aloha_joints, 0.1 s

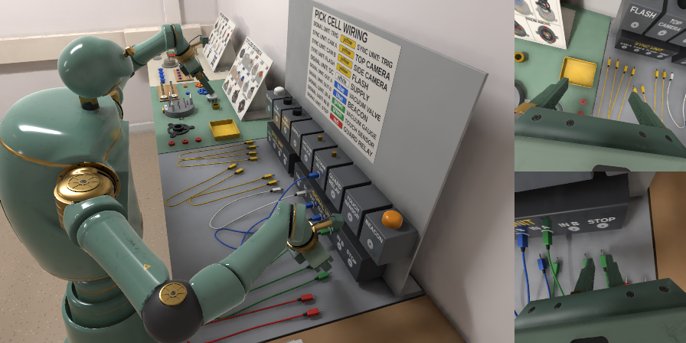R joints 94 68 -86 105 89 -71 54, 595 -354 63, 50 7 -86, 14 -99 0, 22. L joints 97 84 -50 126 128 -117 80, 454 381 255, 50 0 -87, 0 -100 0, 110. Torso joints 227. Camera 281 -844 742, 23 78 -58, 96 -29 0
[1.685, 1.461, -0.876, 2.205, 2.239, -2.036, 1.398, 1.00, 1.638, 1.179, -1.501, 1.830, 1.548, -1.246, 0.943, 0.20, 0.227]

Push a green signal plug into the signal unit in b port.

[1.685, 1.461, -0.877, 2.206, 2.239, -2.036, 1.400, 1.00, 1.644, 1.184, -1.518, 1.827, 1.542, -1.231, 0.937, 0.20, 0.227]
